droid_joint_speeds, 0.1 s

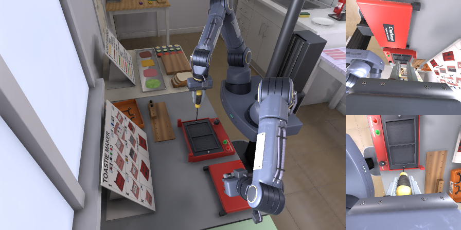R joints -36 37 9 94 -21 65 -34, 380 60 1018, -1 1 -100, 100 1 -1, 29. L joints 28 39 -41 63 36 108 27, 387 484 1007, 0 -70 -71, 100 0 0, 18. Torso joints 524. Base. Camera 662 840 1691, -14 -71 -69, -98 20 -1

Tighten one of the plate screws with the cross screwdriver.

[0.37, 0.07, 0.42, -0.07, -0.14, 0.13, -1.60, 1.00, 0.00, 0.00, 0.00, 0.00, 0.00, 0.00, 0.00, 0.84, 0.000, 0.000, 0.000, 0.00]
